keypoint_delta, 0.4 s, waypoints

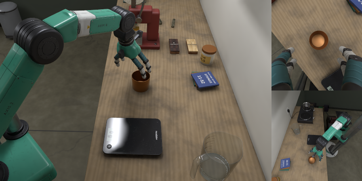R -10 654 824, 15 97 18, 81 -2 -59, 122, tips 18 -69 147, 18 69 147, -18 69 147, -18 -69 147. Camera 799, 0 69 72, 100 0 0

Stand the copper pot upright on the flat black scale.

R516522517523497513491502489t500501500i500499501m500499501r500501501
